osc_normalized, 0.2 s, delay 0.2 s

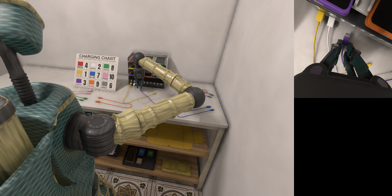R 757 -245 810, 16 1 -99, 9 -100 0, 15. Base. Camera -329 -454 1392, 84 11 -54, 15 -99 3

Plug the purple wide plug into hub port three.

[0.017, 0.010, -0.022, 0.000, 0.000, 0.000, 0.87, 0.000, 0.000, 0.000]
